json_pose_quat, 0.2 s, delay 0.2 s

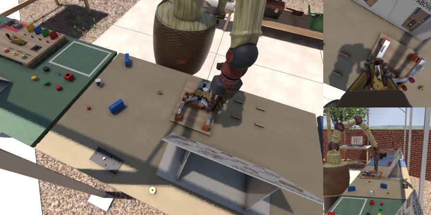R 553 129 927, 1 0 -100, 19 -98 0, 13. Base. Camera 950 -89 1501, -55 -1 -83, -7 100 4
{"arm": {"position": [0.553, 0.129, 0.927], "rotation": [0.000, -0.995, -0.098, -0.003], "gripper": 0.013}, "base": [0.000, 0.000, 0.000]}

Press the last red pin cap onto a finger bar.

{"arm": {"position": [0.552, 0.129, 0.932], "gripper": 0.028}}
